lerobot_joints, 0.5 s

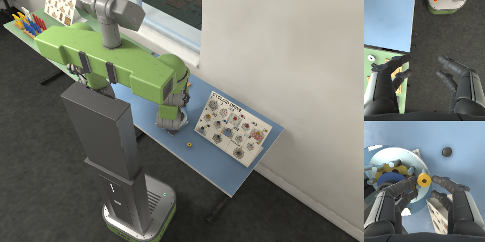R joints -19 0 57 24 150 98 -165, 512 -48 140, -1 0 -100, 90 -44 -1, 29, tips 18 -22 147, 18 23 147, -18 23 147, -18 -22 147. L joints 58 -27 87 57 113 156 51, 281 519 350, 1 0 -100, -100 6 -1, 56, tips 19 36 146, 18 -36 146, -18 -36 146, -18 36 146. Torso joints 848. Base. Camera -586 -561 1462, 57 26 -78, 45 -89 4
{"right_j1.pos": -19.1, "right_j2.pos": 0.3, "right_j3.pos": 57.1, "right_j4.pos": 23.6, "right_j5.pos": 150.2, "right_j6.pos": 97.7, "right_j7.pos": -164.7, "right_grip.pos": 23, "right_thumb_x.pos": 18.0, "right_thumb_y.pos": -21.9, "right_thumb_z.pos": 146.5, "right_index_x.pos": 18.4, "right_index_y.pos": 22.9, "right_index_z.pos": 146.5, "right_middle_x.pos": -18.4, "right_middle_y.pos": 22.5, "right_middle_z.pos": 146.5, "right_ring_x.pos": -18.4, "right_ring_y.pos": -22.4, "right_ring_z.pos": 146.6, "left_j1.pos": 58.4, "left_j2.pos": -27.2, "left_j3.pos": 86.7, "left_j4.pos": 56.7, "left_j5.pos": 113.3, "left_j6.pos": 156.2, "left_j7.pos": 51.0, "left_grip.pos": 44, "left_thumb_x.pos": 18.8, "left_thumb_y.pos": 35.9, "left_thumb_z.pos": 146.1, "left_index_x.pos": 18.4, "left_index_y.pos": -35.8, "left_index_z.pos": 146.2, "left_middle_x.pos": -18.4, "left_middle_y.pos": -36.2, "left_middle_z.pos": 146.4, "left_ring_x.pos": -18.4, "left_ring_y.pos": 36.1, "left_ring_z.pos": 146.2, "t1.pos": 847.5, "forward.pos": 0.0, "left.pos": 0.0, "turn_left.pos": 0.0}

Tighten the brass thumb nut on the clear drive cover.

{"right_j1.pos": -19.8, "right_j2.pos": -0.7, "right_j3.pos": 55.9, "right_j4.pos": 27.1, "right_j5.pos": 149.4, "right_j6.pos": 99.2, "right_j7.pos": -143.3, "right_grip.pos": 6, "right_thumb_x.pos": 18.1, "right_thumb_y.pos": -10.2, "right_thumb_z.pos": 143.0, "right_index_x.pos": 18.4, "right_index_y.pos": 6.6, "right_index_z.pos": 141.9, "right_middle_x.pos": -18.4, "right_middle_y.pos": 5.9, "right_middle_z.pos": 141.6, "right_ring_x.pos": -18.4, "right_ring_y.pos": -5.8, "right_ring_z.pos": 141.6, "left_j1.pos": 58.3, "left_j2.pos": -27.1, "left_j3.pos": 86.7, "left_j4.pos": 56.6, "left_j5.pos": 113.3, "left_j6.pos": 156.2, "left_j7.pos": 51.0, "left_grip.pos": 45, "left_thumb_x.pos": 18.8, "left_thumb_y.pos": 36.1, "left_thumb_z.pos": 146.1, "left_index_x.pos": 18.4, "left_index_y.pos": -36.1, "left_index_z.pos": 146.3, "left_middle_x.pos": -18.4, "left_middle_y.pos": -36.5, "left_middle_z.pos": 146.4, "left_ring_x.pos": -18.4, "left_ring_y.pos": 36.4, "left_ring_z.pos": 146.2, "t1.pos": 847.5, "forward.pos": -0.2, "left.pos": 0.0, "turn_left.pos": 0.0}
